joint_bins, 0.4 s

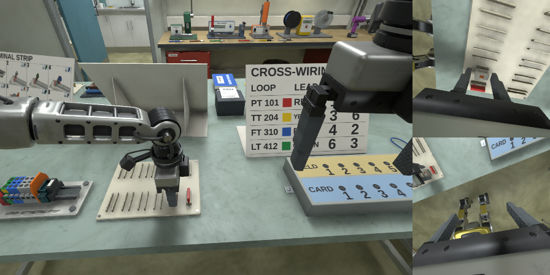R joints 100 42 -61 121 -63 115 -92, 305 -153 307, 0 0 -100, 0 -100 0, 110. L joints 90 29 -106 95 -92 74 -18, 452 108 37, 0 0 -100, 99 11 0, 44. Torso joints 430. Base. Camera 127 5 467, 80 5 -60, 6 -100 0

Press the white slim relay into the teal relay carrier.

128 128 128 128 128 128 128 255 128 128 128 128 128 128 128 78 128 128 128 128
